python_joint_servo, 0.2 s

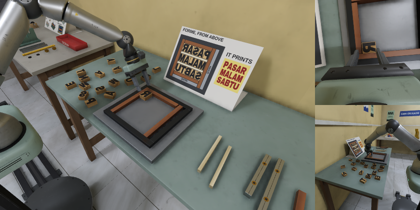R joints -23 50 -48 91 12 45 72, 605 -187 77, 0 -45 -89, -100 1 -1, 53. Torso joints 486. Base. Camera 113 -730 587, 55 51 -66, 67 -74 -1
arm.servo_j([-0.395, 0.874, -0.840, 1.585, 0.215, 0.788, 1.249])
arm.gripper.move(0.053)
torso.move(0.486)
base.move(0.000, 0.000, 0.000)

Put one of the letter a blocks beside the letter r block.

arm.servo_j([-0.440, 0.876, -0.826, 1.549, 0.253, 0.851, 1.329])
